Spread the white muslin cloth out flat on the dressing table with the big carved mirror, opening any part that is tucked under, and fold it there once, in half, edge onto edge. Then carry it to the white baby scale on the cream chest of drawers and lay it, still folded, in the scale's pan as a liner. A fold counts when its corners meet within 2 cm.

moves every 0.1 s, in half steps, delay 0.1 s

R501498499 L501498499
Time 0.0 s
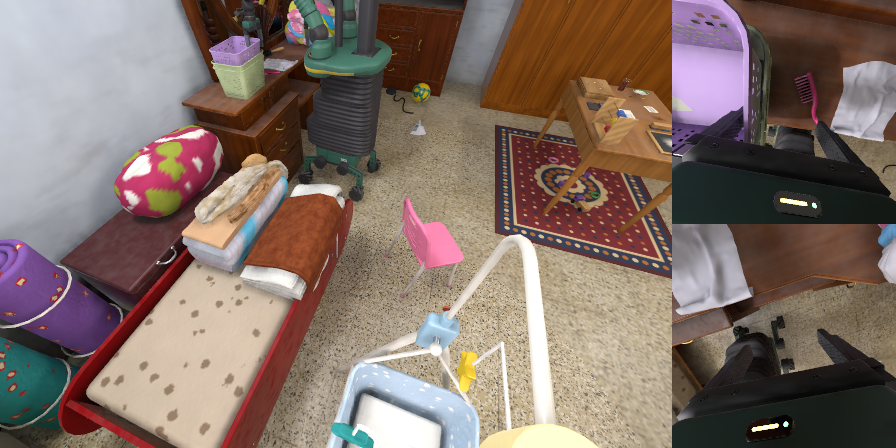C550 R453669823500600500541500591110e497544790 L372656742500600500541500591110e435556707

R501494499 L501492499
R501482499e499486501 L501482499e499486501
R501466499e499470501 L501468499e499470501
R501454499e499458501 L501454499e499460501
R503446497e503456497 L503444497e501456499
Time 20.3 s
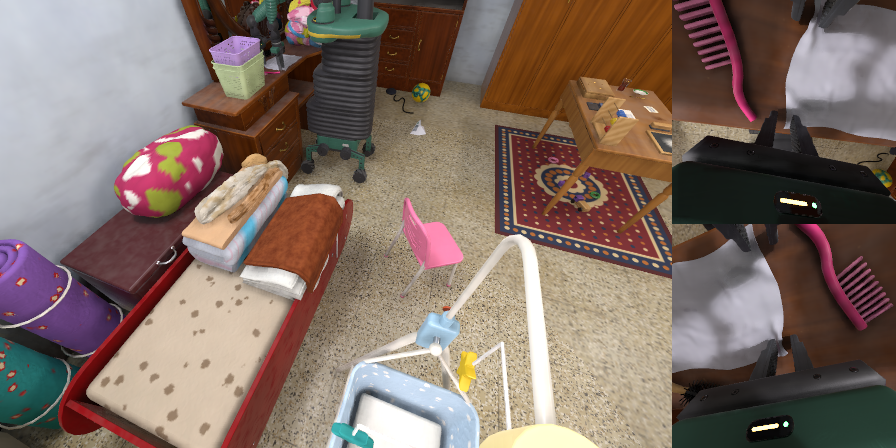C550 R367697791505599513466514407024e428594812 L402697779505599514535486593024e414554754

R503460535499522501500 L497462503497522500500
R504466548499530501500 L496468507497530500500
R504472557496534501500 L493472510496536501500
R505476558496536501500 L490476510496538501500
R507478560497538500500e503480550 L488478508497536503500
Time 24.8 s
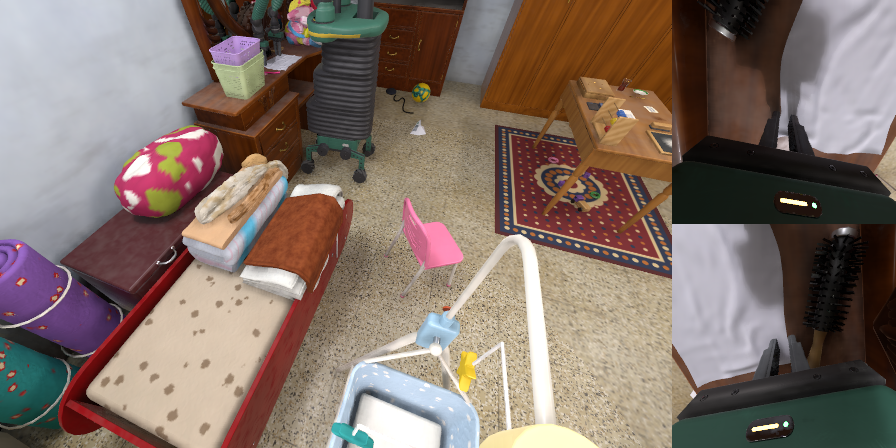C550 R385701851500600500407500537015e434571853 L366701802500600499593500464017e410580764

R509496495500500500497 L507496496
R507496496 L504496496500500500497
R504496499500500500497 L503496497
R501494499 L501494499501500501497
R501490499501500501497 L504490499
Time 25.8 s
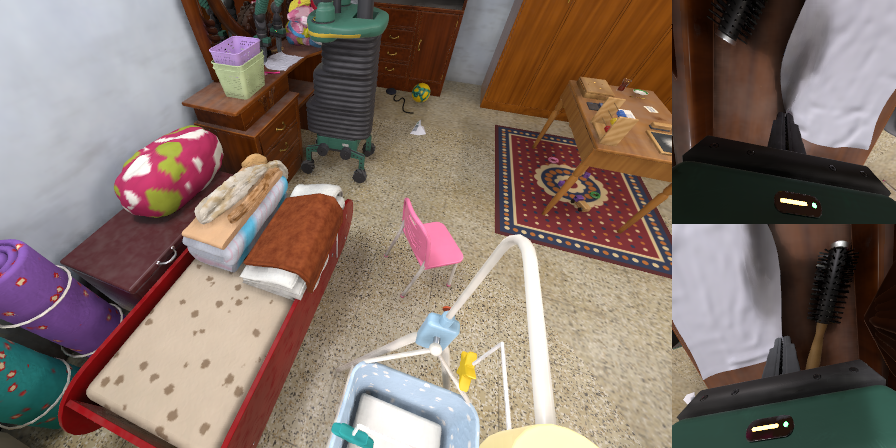C550 R388693850494600502407494537002e436561851 L369694801494600502593506464002e412568763

L497498500500500500508
hold
L504496499
R503494497 L504496499
hold
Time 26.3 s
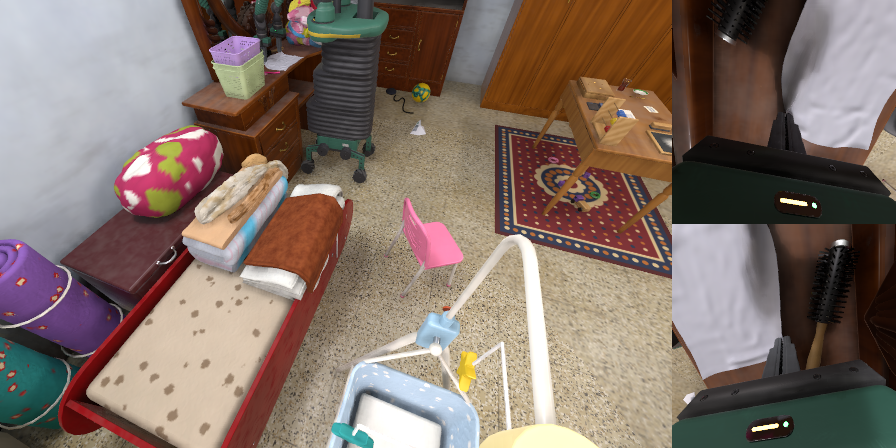C550 R388694850494600502407494537002e436561851 L369694801495600502593506464002e412568763

hold
hold
hold
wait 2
Le488510481
L501498499e479516463
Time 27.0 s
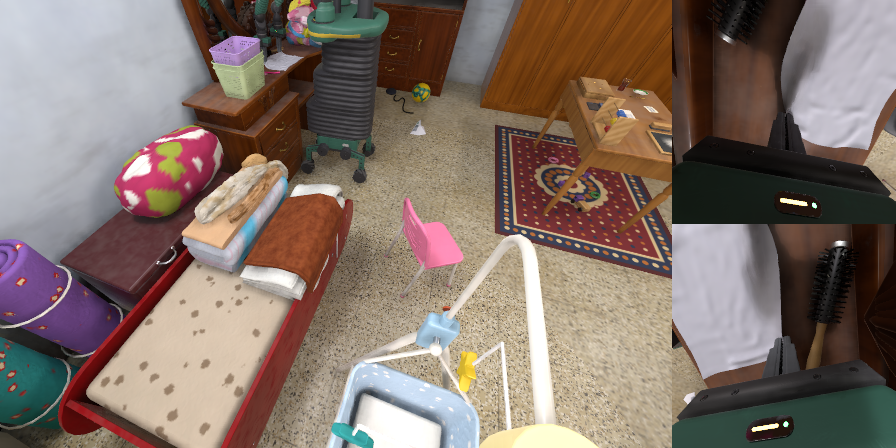C550 R388694850494600502407494537002e436560851 L369694801494600502593506464002e412568763

Le475522453
Le477524455
Le477530455
Le480530453
Le482534454
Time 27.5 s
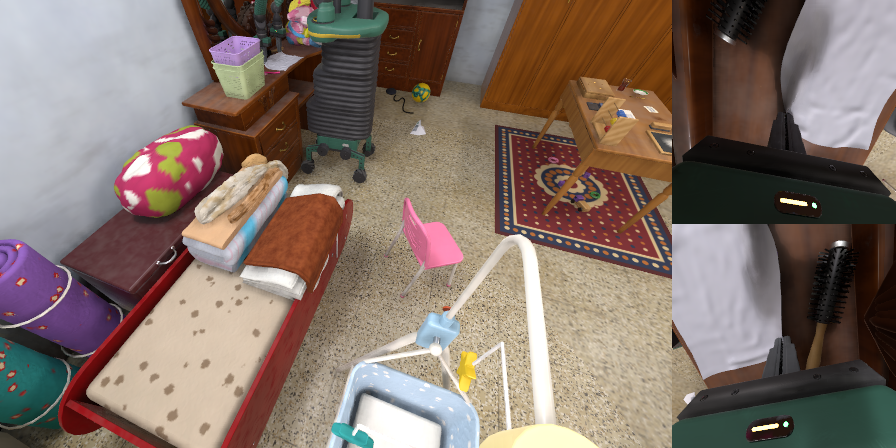C550 R388694850494600502407494537002e436560851 L369694801495600502593506464002e407572753

Le487530466
Re493502484
Re491498473
Re491498470 L503496500
R506490497501500501500 L506490497501500501500
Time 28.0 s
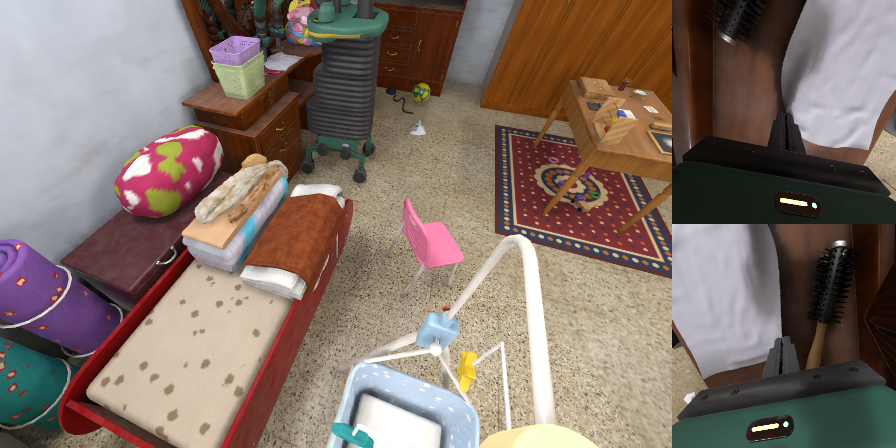C550 R388694850494600502407494537002e436560848 L369694801494600502593506464002e404577746

R514482495503498506500 L514480495503500506500
R529468490504498510500 L529466490504500510500
R543456487505498514500 L546456484505498514500
R554454482508498517500 L559456478505498517500
R564462478506498519500 L570462475506498519500e540410523
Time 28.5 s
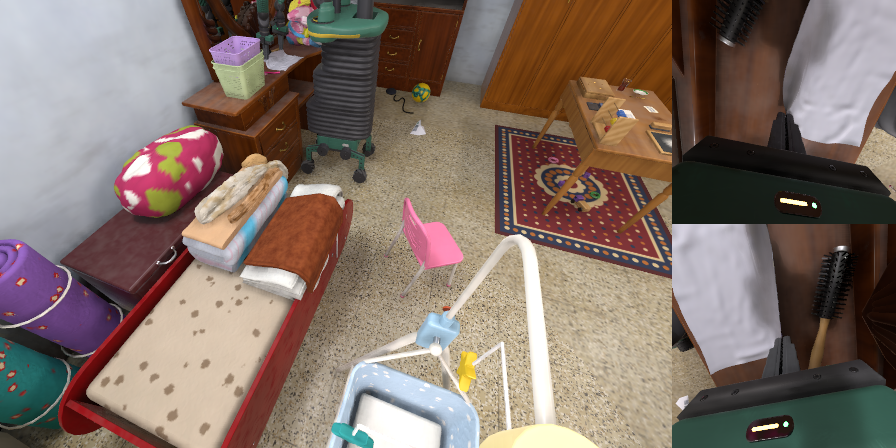C550 R393688849487599504407487535002e438551842 L374688799487599505593514465002e406565745

R570478475506496519500 L576476473506496519500e544426535
R571494477506496519500 L579494470505494517500e532454528
R567510478508498517500 L576512473504496516500e507494507
R563524479508498517500 L570524475505496517500
R554534482507498516500e471554445 L559534481508496517500
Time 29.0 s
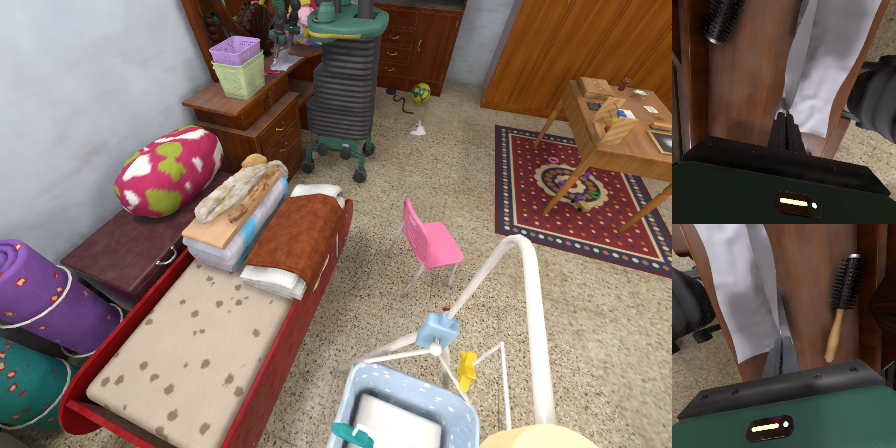C550 R410684843470595510410469532002e441543823 L393684792471595509590530468002e415550750

R546540484507498516500 L547540486508498517500
R536542488505498514500 L538542491505498514500
R529540492504498513500 L531538493504498513500
R520530495504498510500 L521528494504500510500
R514518498 L516518496503500506500
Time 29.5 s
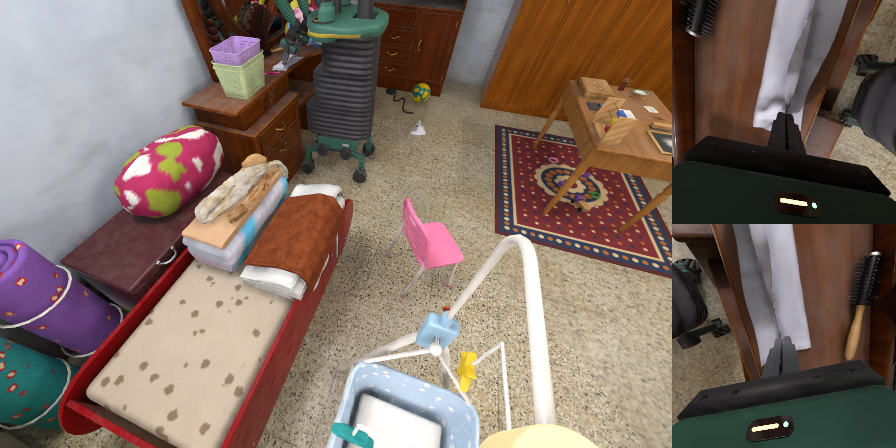C550 R421695839458590514415456528002e433560812 L404695788458590513585544472002e408566750

R509508497500500503500 L509508497
hold
hold
hold
L501498499
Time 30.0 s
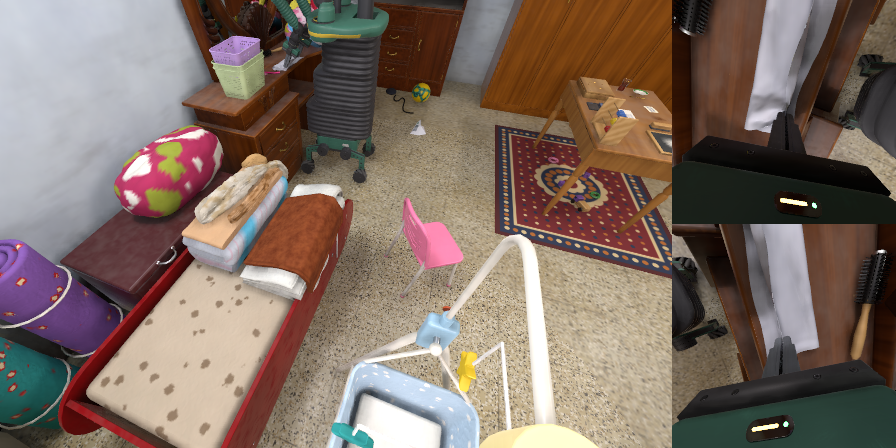C550 R423698839455588514416453527002e431565810 L406698788456589514584546473002e407571751

hold
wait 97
R509498495501502501500e499502501 L507498496501502501500
R517498492e497502506 L512500492
R522500491500502500500e497504506 L516500491500504500500
R522500488500504500500e497502506 L516500491
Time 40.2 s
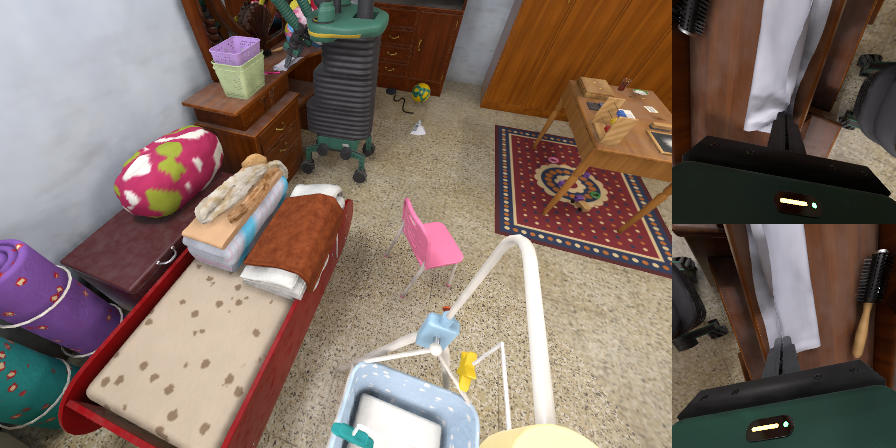C550 R425698838455588515416453528002e431565811 L408698787456588515584547472002e406571750

R522500488500504500500e499506499 L516500491499504501500
R520500489 L513500491
R513500493500502500500 L509498495500502500500
hold
hold
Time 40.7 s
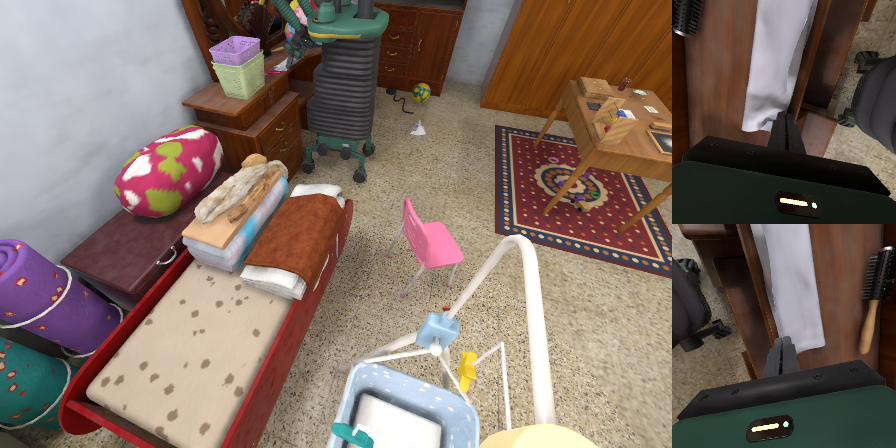C550 R429698835456588516417453530002e431567810 L410699785456588516583547470002e406573750

hold
hold
hold
L501498501
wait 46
R503498497 L507498496
R506498495500498500507 L510498493500498500514
R509498495e498502504 L510498493500498500507
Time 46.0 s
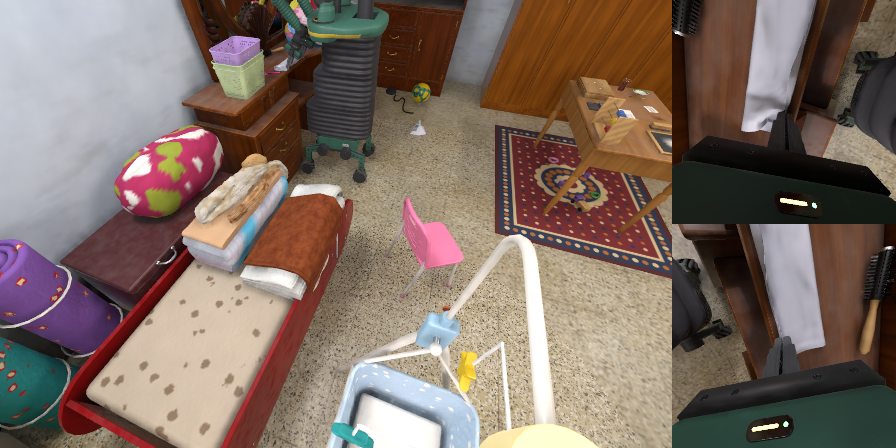C550 R429699835456588516417453530002e431567810 L411699784456589516583546470002e406573750

R509496495500498500509e498500513 L510496496500500500509
R509496497 L509496497
R507494499500500500508 L507494499500500500516
R509496497 L509494497
R507494496 L509494497
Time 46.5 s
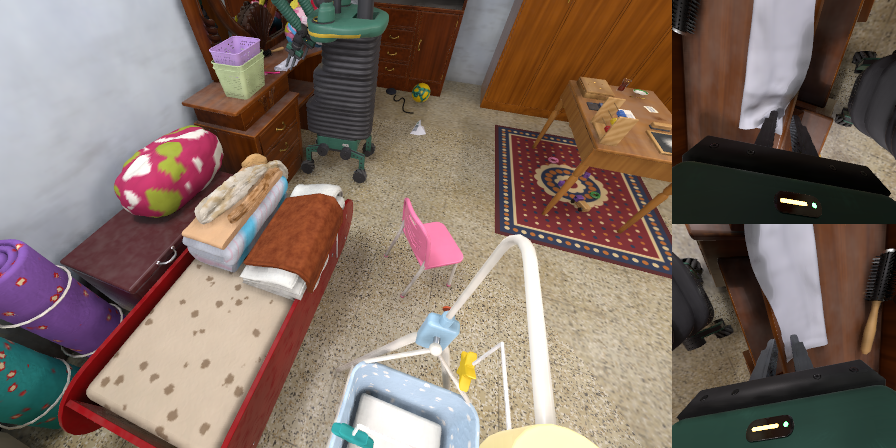C550 R431698834456588516417453529024e431567811 L413698784457589516583546470024e406573750

R506488497499500496500 L506488497499500496500
R500478500496500490500 L500478500496500490500
R491464503492500480500 L491464503492500480500
R481452506491500473500 L481454506488500473500
R473454509491500473500 L474456513490500471500
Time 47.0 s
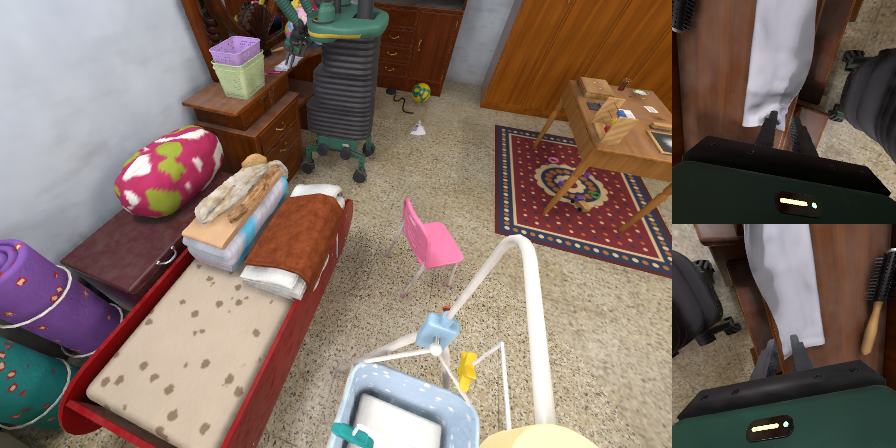C550 R430693834465593512412463531024e433558814 L412693783466593512588536468024e408565748

R467466512491500476500 L470466517492500474500
R463472513491500478500 L465470519492500477500
R459476514491500478500 L460472521492498480500
R459480514494500479500 L457478527495498483500
R459484514494500479500 L460484524495500480500
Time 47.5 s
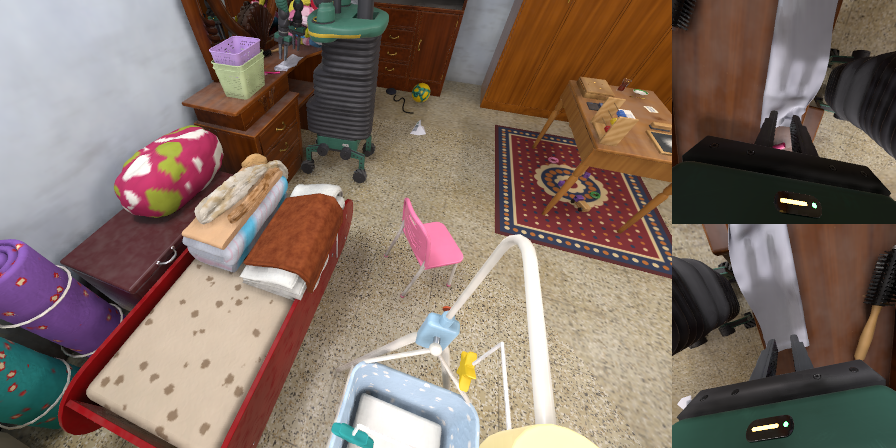C550 R420685837485599505407485533024e442541827 L403685788485599504593515467024e418546754

R460486510494500481500 L466488516494500479500
R464490509493500484500 L471492510496500481500
R477492505495500489500 L480494508496502487500
R491494503
hold
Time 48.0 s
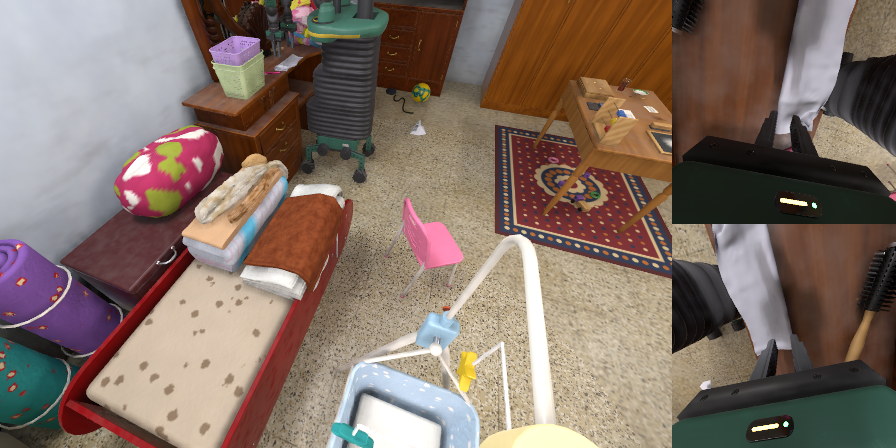C550 R411683840500600500406500533024e443542839 L395683792500600500594500466024e411555745

hold
hold
hold
hold
hold
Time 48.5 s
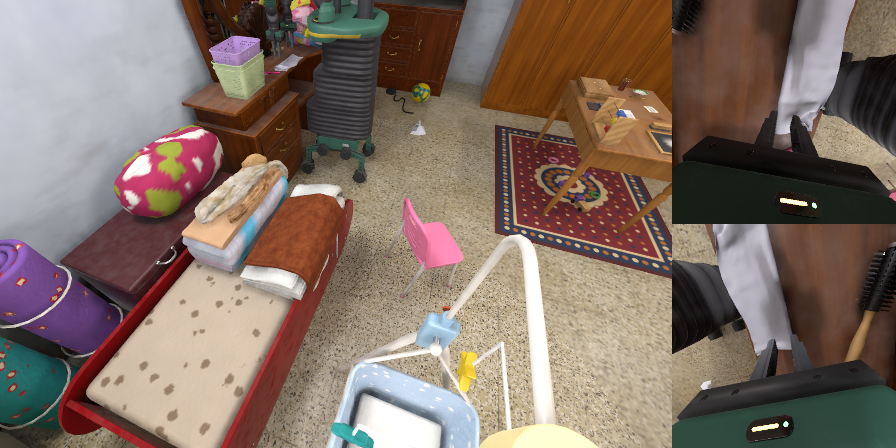C550 R412683840500600500406500533024e443542839 L395683792500600500594500466024e410555745

R501500499
hold
R500498500
hold
hold
R497508497500500500504 L497508494500498500505
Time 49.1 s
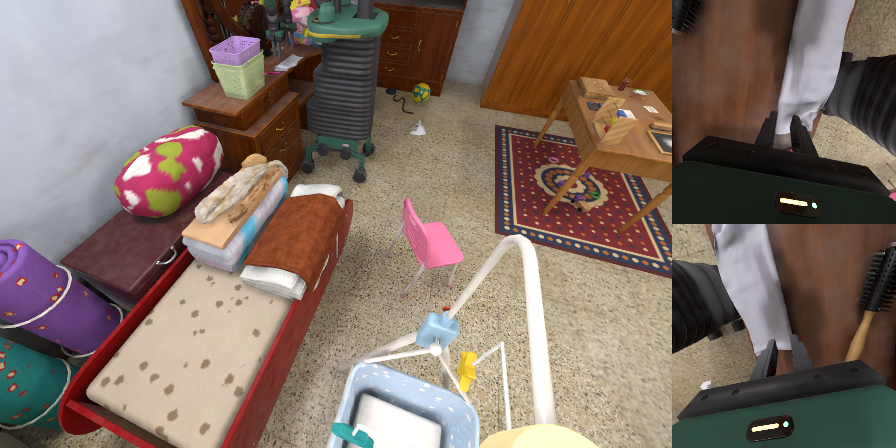C550 R411683840500600500406500533024e443543839 L395683792500600500594500466024e411555745

R492520497500498500500 L493522490500496500504
R486538497500496500500 L486540485
R482552498500496500500 L485552484500496500500
R489552497 L489552486
R496544496 L497544491
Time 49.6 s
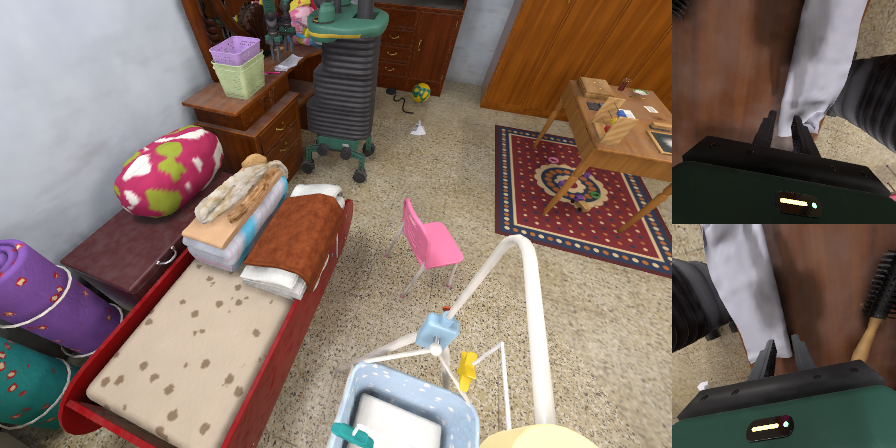C550 R408691840500600500405500531028e438550840 L392691790501600499595499469028e408561745

R504534496 L506532495501500501500
R509524497 L510524496
R506514497 L507514496
R504506499 L504508499
R504502499 L504502499
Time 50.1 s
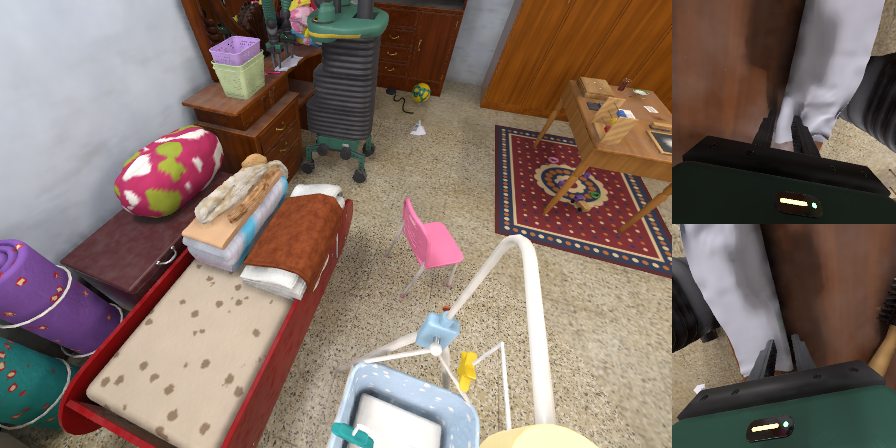C550 R409700839500600500405500531028e434558839 L393700788500600500595500469028e407567747

R507498499500500500497 L507498499500500500497
R510498496 L509498497
R509498497501500501497 L510498496
R509498497 L510498496500500500497
R510498496500500500497 L509498497
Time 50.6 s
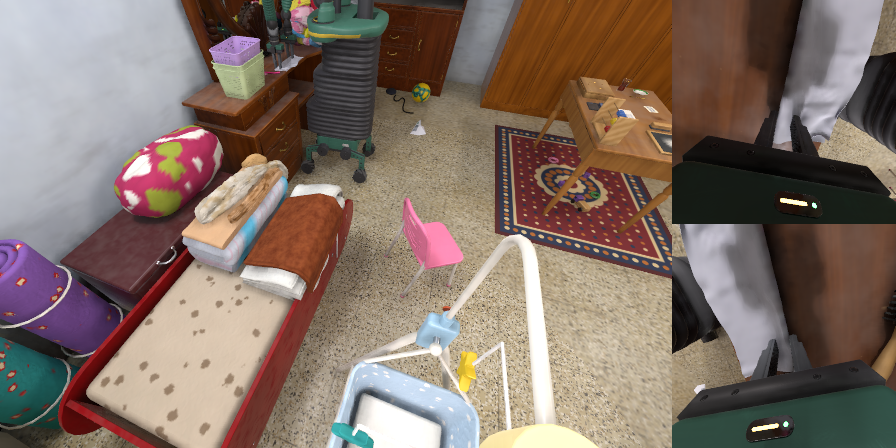C550 R410701839500600500405500531022e434558838 L394701788500600500595499469025e407566748

R510498496 L509498497500500500497
R509498497500498500497 L510498496
R507496499 L507496496500500500497
R504496499500500500497
R501496499 L500496500500500500497
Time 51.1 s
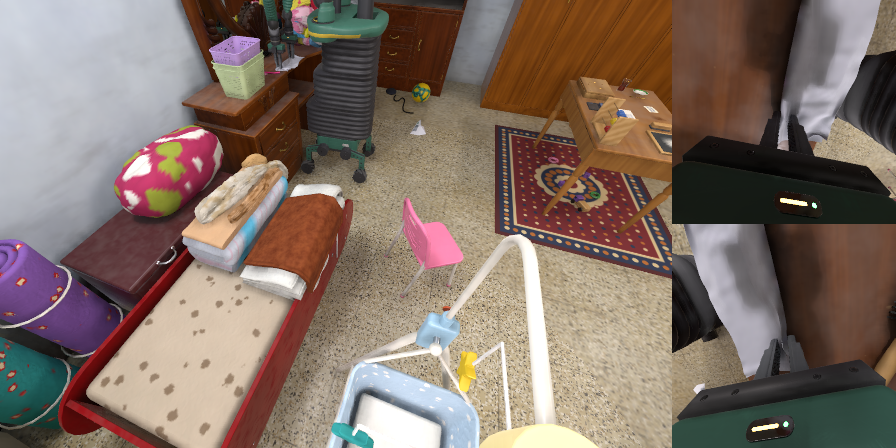C550 R412701838500600500405500530016e434557838 L396701787501600500595499469016e407565749

R501492499500500500497 L503494500
R506482497 L507482499501500501497
R513470496500500500497 L513470496e505478490
R516464493 L517464495500500500497
R516466493500500500497 L516466493
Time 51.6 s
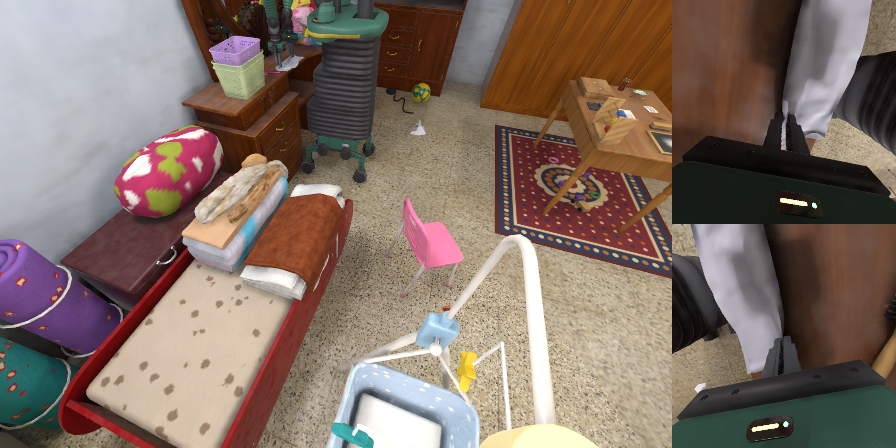C550 R413698838500600500405500531003e435554838 L397698787500600500595500469009e408562748

R510478496 L510478496500500500497
hold
hold
L500498500499500499508
R501498499500500500508
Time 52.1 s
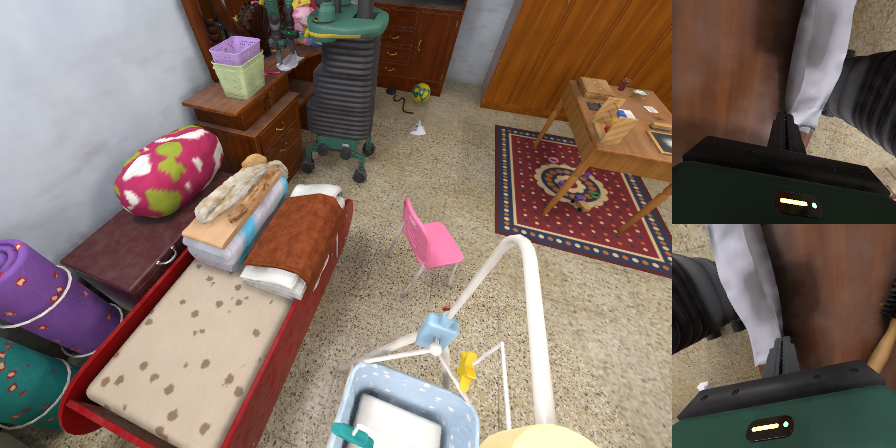C550 R415693837500600500405500531002e437550837 L399693787500600500595500469002e409558747

hold
L503498500501500501500
R503496500
L501496499
hold
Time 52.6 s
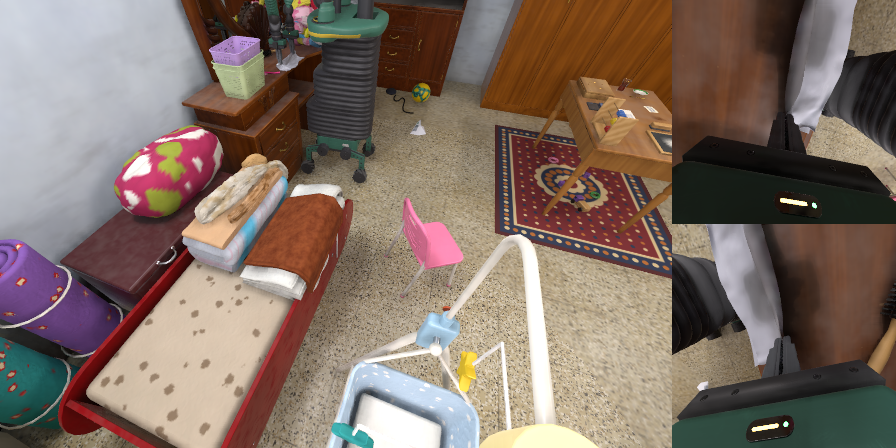C550 R415693837500600500405500531002e437550837 L399693787500600500595500469002e409559747

hold
hold
hold
Re501502510
Re501504518
Re502504523
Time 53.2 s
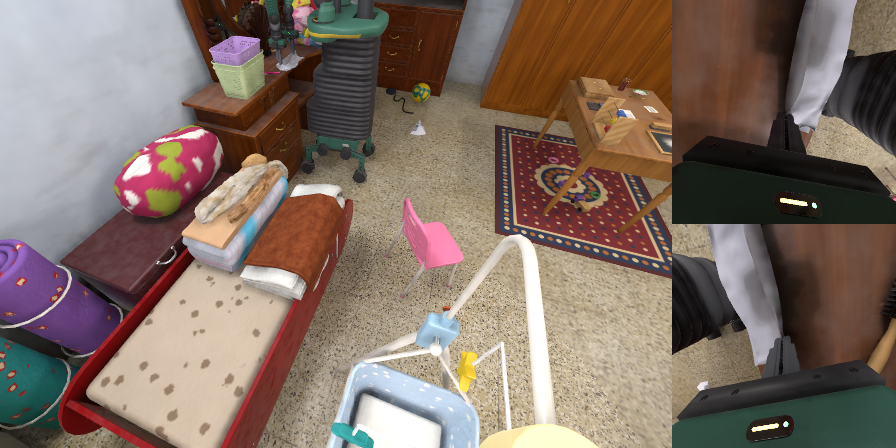C550 R415693837500600500405500531002e438550838 L398693787500600500595500469002e409558746

Re503504524
Re505506528
R500488500500500503500 L501488499
R499474499501500504500 L500474497501500504500
R495450494503500509500 L496450496503500509500
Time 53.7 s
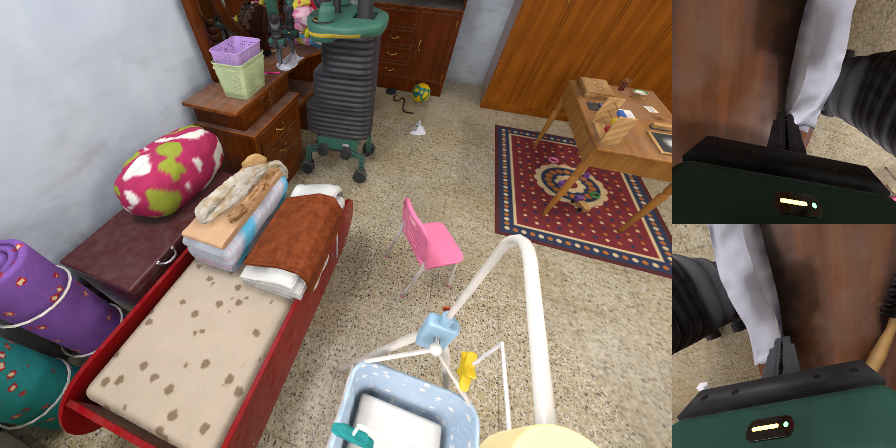C550 R414692838499600500405499531002e439550843 L398692787500600500595500469002e410558746

R492424491504500513500e539438483 L493424493504498513500
R488404493507498516500e554424482 L490404490505498517500
R486394491506498519500e564422478 L488394490506498519500
R483392491506498519500e573424473 L488392490505498520500
R482390490508498520500e579430470 L485392490505498520500
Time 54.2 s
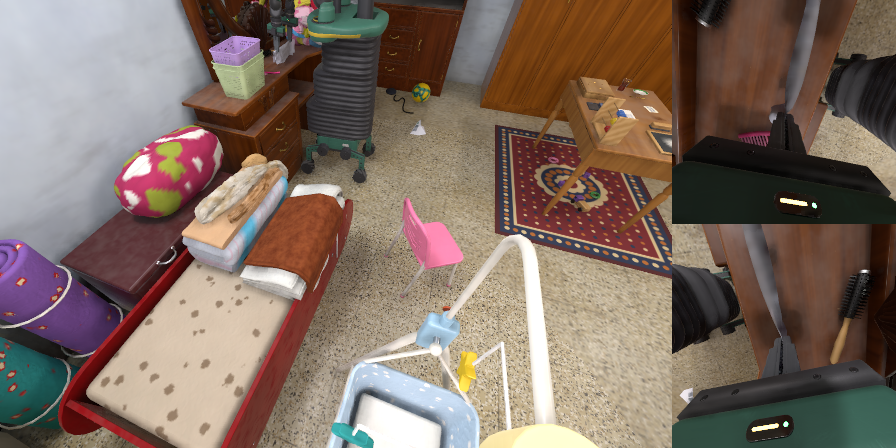C550 R411670836485599504406484530002e451533837 L395670785486599505594515471002e420539743

R481392488506498521500e583436472 L483392488506498521500
R479390489506498524500e587444470 L482390487506498524500
R478392488508498526500e590452467 L482390487506498527500
R475392488509498530500e590460465 L479392487508498529500
R472398488510498531500 L475398485509496533500
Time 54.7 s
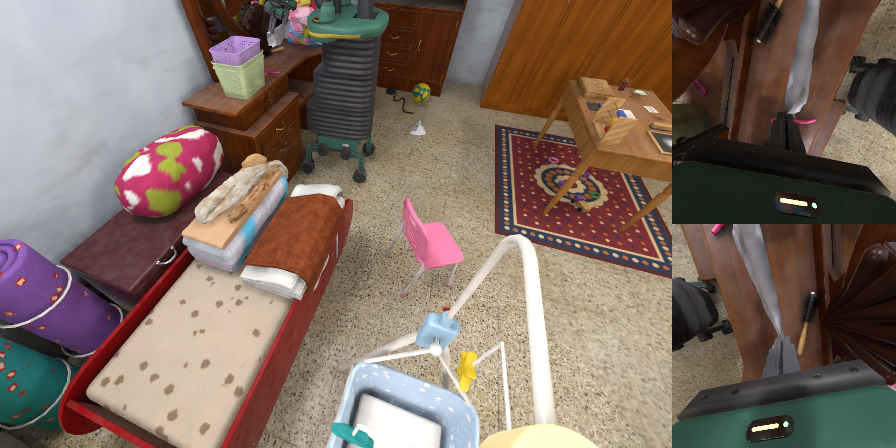C550 R405642833464593510411463526002e473516829 L391642782464593510589537474002e443519737

R469406488510498534500 L472406485509496536500
R471424489509498533500 L475424485509498533500
R473446489508498529500 L478446485508498529500
R476460489508498526500 L481462488506498524500
R480472491506498521500 L483474491505498520500
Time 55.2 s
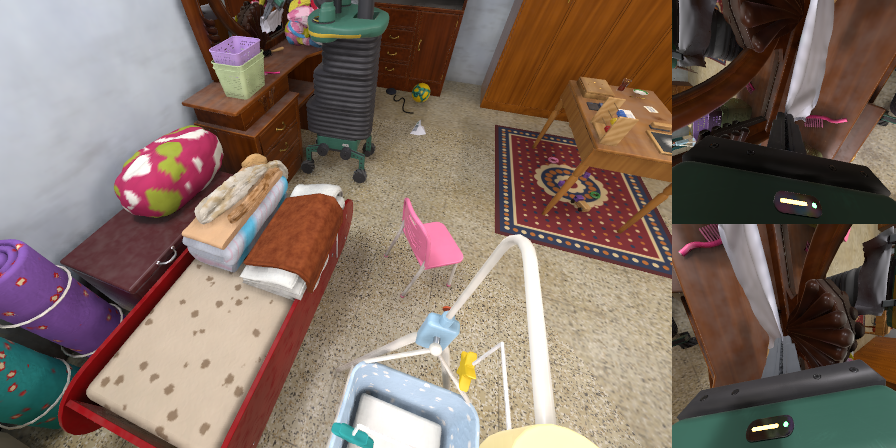C550 R398623830440578516424438520002e490511823 L384623778440578516576562480002e466511735

R485480492504498516500 L489484494504498516500
R493488496501500510500 L496490498
R500494497
hold
hold
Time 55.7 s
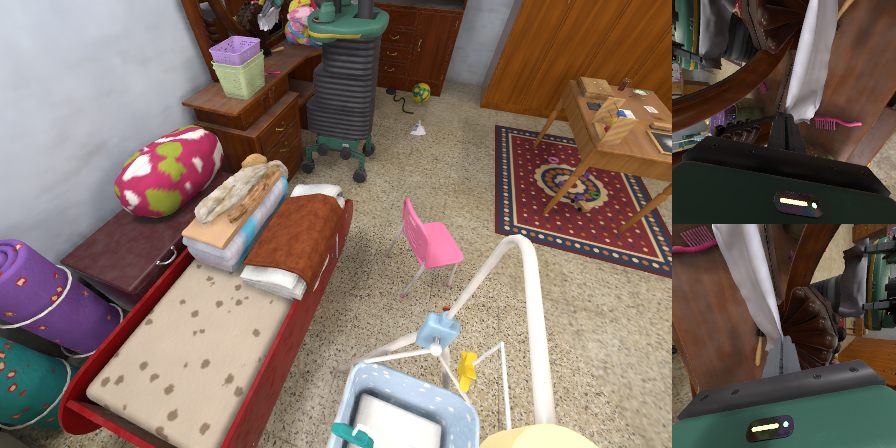C550 R395620829433572517431430518002e491511822 L382620777433572517570569482002e468511735

hold
hold
hold
hold
hold
